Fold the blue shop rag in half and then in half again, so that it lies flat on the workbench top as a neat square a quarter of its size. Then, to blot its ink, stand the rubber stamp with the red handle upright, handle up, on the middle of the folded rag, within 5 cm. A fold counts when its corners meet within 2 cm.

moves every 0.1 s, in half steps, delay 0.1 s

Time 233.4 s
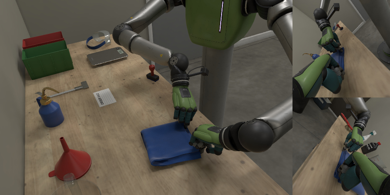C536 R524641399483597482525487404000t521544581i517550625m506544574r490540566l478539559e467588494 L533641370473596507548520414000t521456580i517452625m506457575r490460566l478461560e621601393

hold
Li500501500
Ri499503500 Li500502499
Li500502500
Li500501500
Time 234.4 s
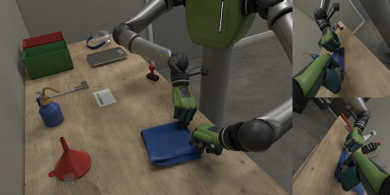C536 R524640400483597482525487404000t521544581i517551625m506544574r490540566l478539559e467588494 L533641370473596507548520414000t521456580i517453624m506457575r490460566l478461560e621601393

R498502504
R500500506 Li500499500
R500500506
R498500504
R498500504
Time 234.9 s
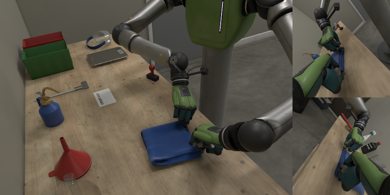C536 R523640401483597482525487404000t521544581i517551625m506544574r490540566l478539559e466588495 L533642370473596507548520414000t521456580i517453624m506457575r490460566l478461560e621601393

Li499498501
Ri500502500
Li499497501
Li499498501
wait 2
Ri499503500
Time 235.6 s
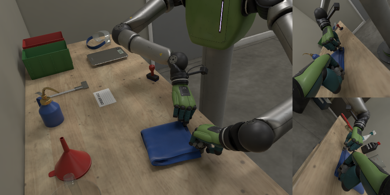C536 R523640401483597482525487404000t521544581i517550625m506544574r490540566l478539559e466588495 L533641370473596507548520414000t521456580i517452625m506457575r490460566l478461560e621601393

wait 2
R499494499
R500486497
R499480499500500497500i499504500
R497476500499500493500i500501500
R491474503499500487500i500499500 Li499500500
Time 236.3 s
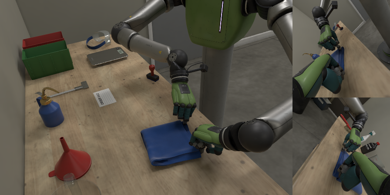C536 R523636401485597482525486404000t521544581i517549625m506544574r490540566l478539559e465587496 L533641370473596507548520414000t521456580i517452625m506457575r490460566l478461560e621601393

R490474507498498483500 Li499500500
R487476509498498480500 Li500500499
R487480512499500482500
R487484512499500484500
R488486511499500487500
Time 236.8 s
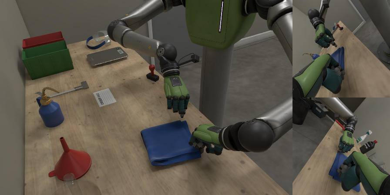C536 R520630404501598480523480405000t521544581i517548625m506544574r490540566l478539559e460586503 L533641370473596507548520414000t521456580i517451624m506457575r490460566l478461560e621601393

R493492507499500493500e490492512 Li500501500
Li500502500
Li500503499
Li501505498
Li501506498
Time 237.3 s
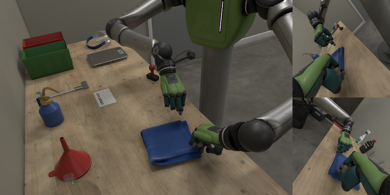C536 R519629405504598480522479405000t521544581i517548625m506544574r490540566l478539559e458585505 L533641370473596507548520414000t521456580i517453624m506457575r490460566l478461560e621601393

Rt499500507i499508502m500500504r500500501 Li501506498
Rt498491529i499527505m499503521r500499513l501498506 Li501506498
Rt495467542i502545502m498524542r499511539l500500526
Rt495449535i504543499m498548544r497547553l497525546 Li501504498
Rt496454516i504532496m499558529r498564541l491558539
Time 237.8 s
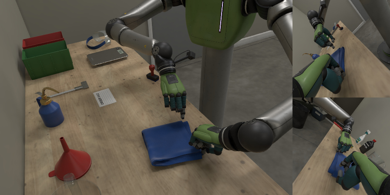C536 R520629405504598480522479405043t517517623i518586629m504564615r489550605l478539587e458585505 L533642370473596507548520414000t521456580i518459622m506457575r490460566l478461560e621601393

Rt498472501i503520496r499549517l494560519 Li500501499
Rt499488497m500520501r500528500l498543497
Rr500511498l501516494
Rl501507496
Rt500499500m500501500
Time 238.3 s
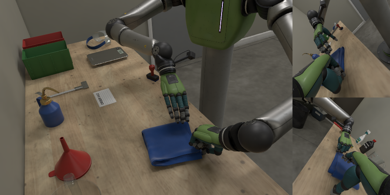C536 R520629405504598480522479405096t515488623i521606624m504605626r487606622l472602603e458585505 L533642370473596507548520414000t521456580i519460621m506457575r490460566l478461560e621601393

Rr500501500
Rl500500501 Li499497502
Li499493503
R499502499t500505501i500491501m500495499r500495500l500497502 Li499493503
R500506497l500496502 L500496500i499494502
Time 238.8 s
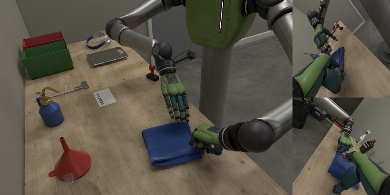C536 R519629405504598480522479405096t515489623i521604625m504605625r487606622l472602604e458585505 L533642370473596507548520414000t521456580i518455623m506457575r490460566l478461560e621601393

R502508496t500509501i500488501m500491500r500490500l500493503 L499494499i499498501
R502510496501498499500t500512500i500494500m500488500r500488500l500491504 L500492497
R500512497t500513500i500491500m500487500r500488500l500495502 L500492500
R500512497t500512500i500488500m500488500r500488500l500494503 L500492503i500499500
R500512497t500513500i500487500m500488500r500488500l500490502 L498492507i500499500
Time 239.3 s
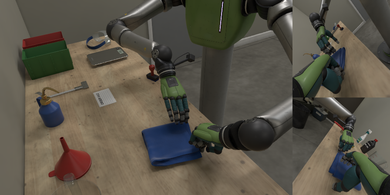C536 R520632404505598480523480405067t515505624i521587625m504588625r488589622l472593608e459586504 L533640370473596507548520414000t521456580i517453624m506457575r490460566l478461560e621600392

R500514497t500506500i500498500m500499500r500493500l500491502 L497494508
R500514497t500512500i500497500m500498500r500495500l500492500 L495498510i500501500
R500514497t500502500i500498500m500497500l500498500 L495500510i500502500
R500514497t500503500i500496500m500497500r500498500l500498500 L497500508i500501500
R501512499t501510499i500492500m500494500 L497502508i500499500
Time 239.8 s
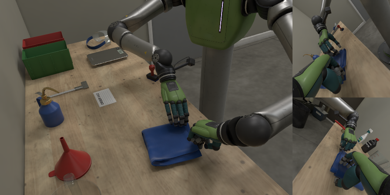C536 R520636403505598480523480405049t515516624i521579625m504581625r488580622l472582609e460588504 L532639372473596507548520414000t521456580i517453624m506457575r490460566l478461560e621601393

R500510500t500499500i500499500m500500501 L498502507
R500510500i500501500m500498500 L498502507
R500508500 L498502504
Li500498501
hold
